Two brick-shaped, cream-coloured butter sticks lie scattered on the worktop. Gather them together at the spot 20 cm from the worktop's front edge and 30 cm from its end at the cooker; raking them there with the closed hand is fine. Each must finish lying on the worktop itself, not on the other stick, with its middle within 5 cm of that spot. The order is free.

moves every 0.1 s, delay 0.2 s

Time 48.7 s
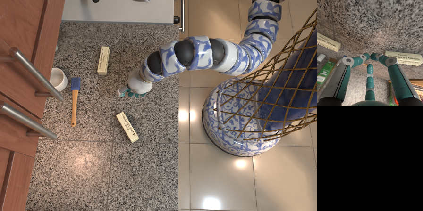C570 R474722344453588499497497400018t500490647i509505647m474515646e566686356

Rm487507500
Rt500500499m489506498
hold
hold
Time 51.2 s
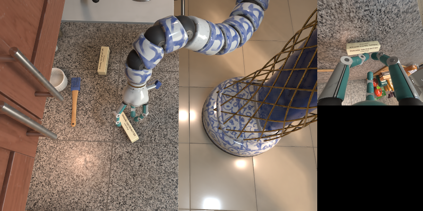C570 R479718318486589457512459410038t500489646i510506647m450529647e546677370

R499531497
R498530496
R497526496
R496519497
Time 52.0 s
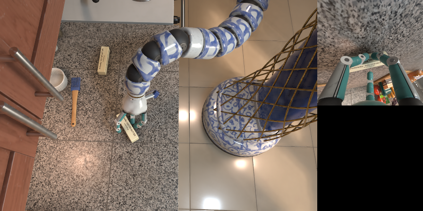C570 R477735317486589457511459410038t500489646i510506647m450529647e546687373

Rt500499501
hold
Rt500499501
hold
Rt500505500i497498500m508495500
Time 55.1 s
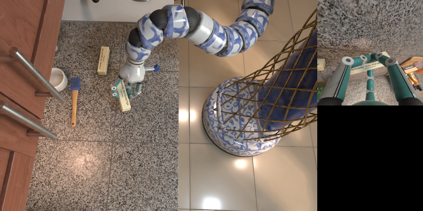C570 R472721345475589463486458410021t500493644i507505647m466520646e551683374

R497521525500507500500e505510508
R498523516
R500521509
R502518504
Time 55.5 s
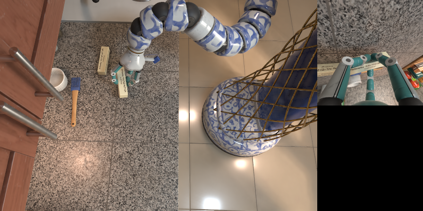C570 R471727358471589466476459412021t500493644i507505647m466520646e552687377

R501513501
R500507500
hold
hold
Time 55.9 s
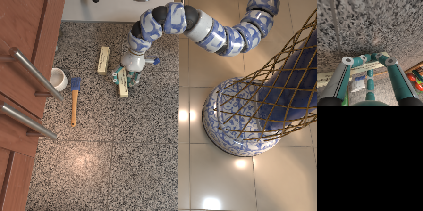C570 R471734360471589466474459413021t500493644i507505647m466520646e554690378

hold
Rt500497500i500499500m485509501
Rt500495500i500499500m484509501
Rt500493500m484509500
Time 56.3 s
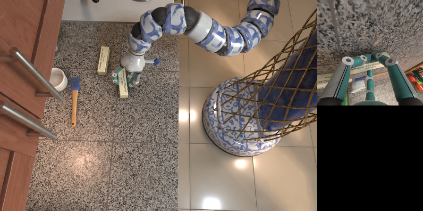C570 R470735361471589466474459413021t500494644i507506647m466520646e554691379

Rt500497501i501500500m486508498
Ri502501500m496502499
Rt500501502m500500499
R501500499m503498500
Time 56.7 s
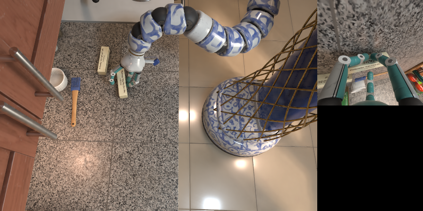C570 R470735361471589466474459413039t500488645i508505647m447531647e554691379

Rt500500501
Ri501500499
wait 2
R502491500
R503482501
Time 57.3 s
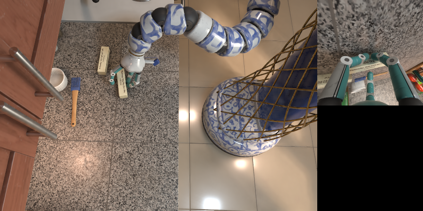C570 R470735360471589466474459413038t500489646i509506646m449530646e554691379

R503471503501501500500e496486496
R500465507501502500500
R493464517501505500500
R486466527500508500500
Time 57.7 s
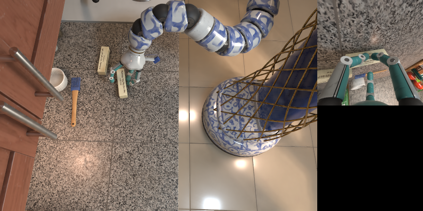C570 R471730361470589466474458413038t500489646i510506646m449530646e554688378

R477474536500510500500
R473482540500510500500
R473491538500509500500
R476495534500508500500
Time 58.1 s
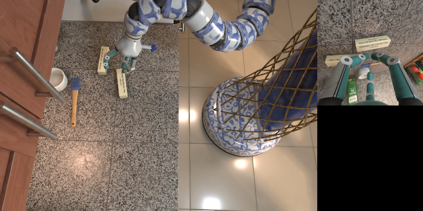C570 R466718370467589469467459415039t500489646i510506646m449530646e548681380

R481497526500506500500
R487497519500505500500
R492498511
R496498506
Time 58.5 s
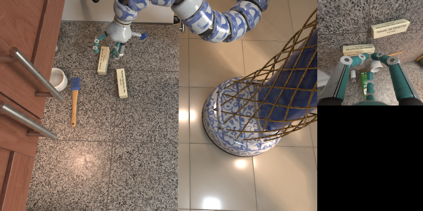C570 R456715384464590473458459419039t500489646i510506646m449530646e539679390

hold
R500499501
hold
hold
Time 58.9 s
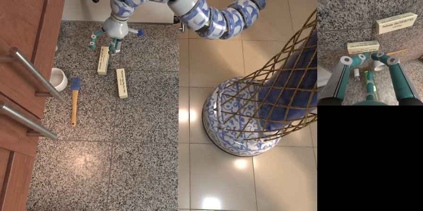C570 R454715386464590474456459420039t500489646i510506646m449530646e538679391

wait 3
R501498499
hold
hold
R501499499
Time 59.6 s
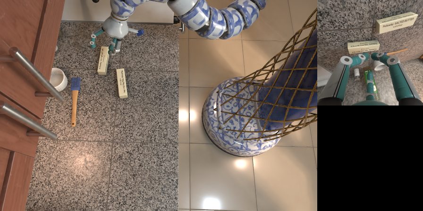C570 R454715386464590474456459420039t500489646i510506646m449530646e538679391

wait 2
R500507499
R499515499
R498524498500501501500
R497529498
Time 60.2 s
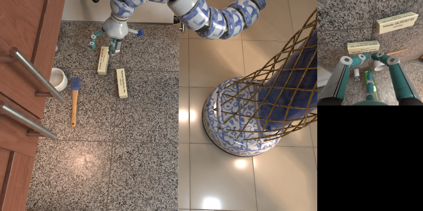C570 R454716386464590474456459420039t500489646i510506646m449530646e538679391

R497531498
R496530499
R495525499
R495520499
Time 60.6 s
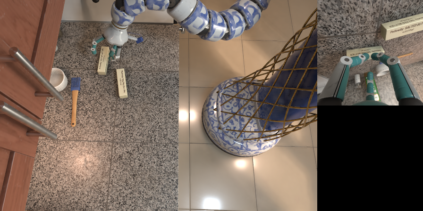C570 R452727386463589474456459420039t500489646i510506646m449530646e539685393

R496515499
R496510500
R498506500
R499503499
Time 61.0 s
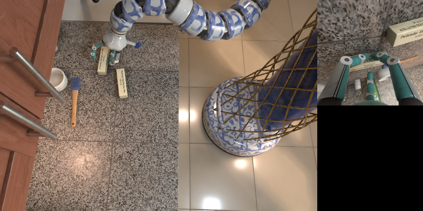C570 R450735386463589474456459420039t500489646i510506646m449530646e539690395

Re497507502
Rt500499501
hold
hold
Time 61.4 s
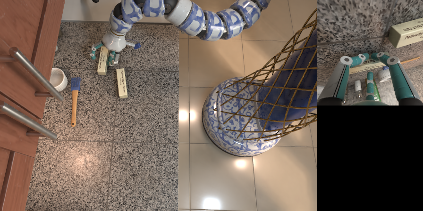C570 R449736386463589474456459420039t500489646i510506646m449530646e539691396

hold
Ri497498500m515491500
Rt500506499m510494502
Rt500507499m515491499
Rt500509498m515491497
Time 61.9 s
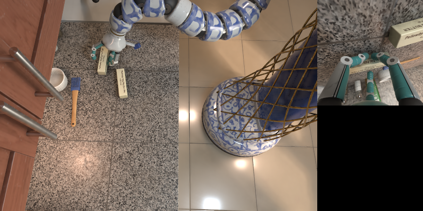C570 R449736386463589474456459421034t500488647i509505646m456526647e538692396

Rt500506499m515491497
Rm515491496
Rt500504498m514490496
Rt500503496m514490496
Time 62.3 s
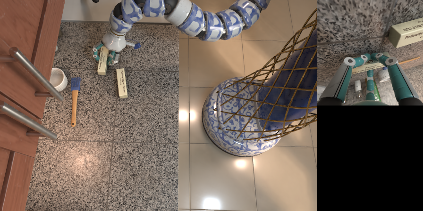C570 R449735386463589474456459421023t500493648i508505647m464521646e538692396

Rt500503495
Rt500503494
Ri498499500
hold
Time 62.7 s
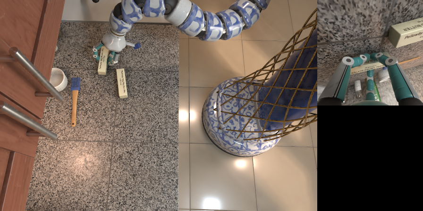C570 R449735386463589474456459421023t500491646i508504647m465520646e538692396

hold
R501492500
R502484499
R506474496500498500500
R512469492500497500500
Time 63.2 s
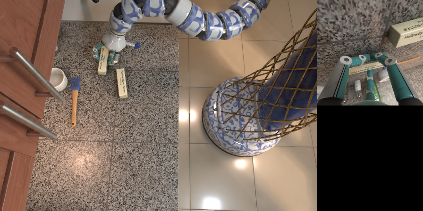C570 R449735386463589474456459421022t500491644i508503647m466520646e538691396

R524469485500496500500
R534474478500495500500
R543483471500494499500
R547491470501494499500
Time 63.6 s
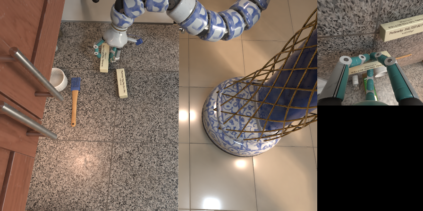C570 R453725383464589473458458419022t500491644i508502647m467519646e540685392

R549498469501493499500
R547501470501494499500e536506470
R543506472500494499500
R537511476501495499500
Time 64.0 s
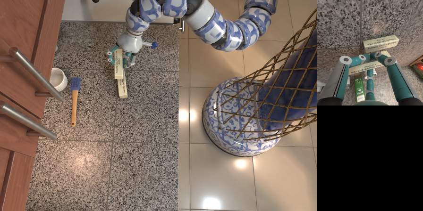C570 R471721372466589470465458416022t500490644i508502647m467519646e556683376

R530518481501496499500
R523521485500497499500
R515522491
R508520496
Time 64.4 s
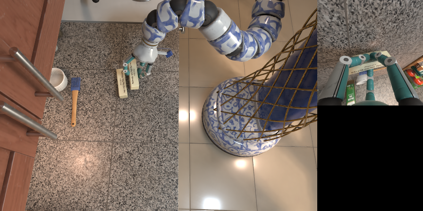C570 R483725364468589468469459414022t500490644i508502647m467519646e564685371

R504517499501500500500
R503514500e504511502
R502508499
hold
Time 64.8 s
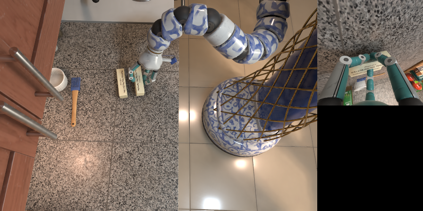C570 R486733362469589468470459414022t500490644i508502647m467519646e569689370

hold
Rt500494504i504503500m491505500
Rt500490506i507504500m487507500
Rt500489506m486508500
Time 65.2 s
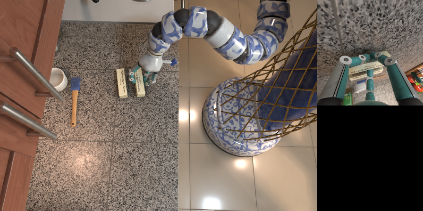C570 R487735361469590468470459414022t500491644i508502647m467519646e569691371

Rt500494503i504502500m490506499
Rt500501499i499500500m499501500
Rt500504497m504498500
Rt500507495m506497501
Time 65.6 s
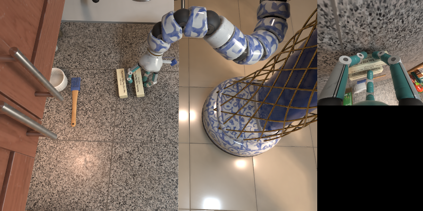C570 R486735361469590468470459414042t500483649i514506647m454527646e569691371

Rt500504498i498500500m504498501
Rt500500501
Ri499501500
hold
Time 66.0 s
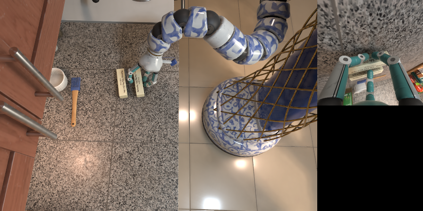C570 R486735361469590468470459414033t500489645i512506647m458525646e569691371

hold
R502491500
R504482500
R505471500
R505464501
R504460500e498467490
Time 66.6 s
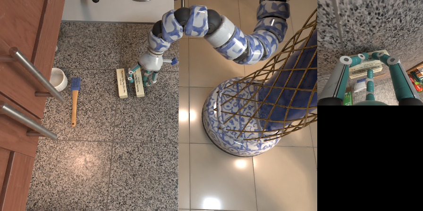C570 R487732361469590468471459414034t500487647i511506647m458524646e569689370

R504459500e499460490
R503466499
R503474499500500500500
R501484500
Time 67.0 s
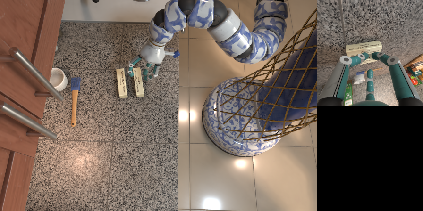C570 R488719362469589468470459414034t500487647i511506647m458524646e569679367

R501490500
R501495499
hold
hold
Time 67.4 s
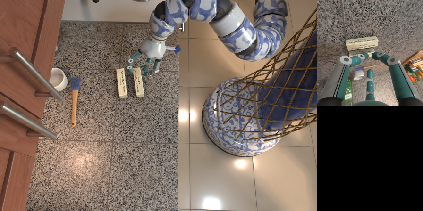C570 R489712362469590468470459414034t500487647i511506647m458524646e568672365

hold
hold
R501499500
Re502496499
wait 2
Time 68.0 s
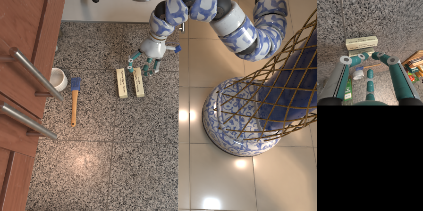C570 R489711362469590468470459414034t500487647i511506647m458524646e568672365

hold
hold
hold
hold
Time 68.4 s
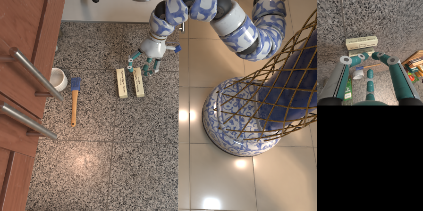C570 R489711362469589468470459414034t500487647i511506647m458524646e569671365

hold
hold
hold
hold
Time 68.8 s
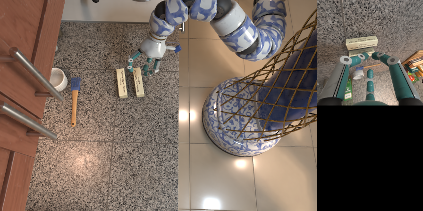C570 R489711362469589468470459414034t500487647i511506647m458524646e569671365

hold
hold
hold
hold
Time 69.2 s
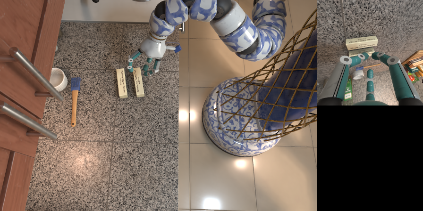C570 R489711362469589468470459414034t500487647i511506647m458524646e569671365

done
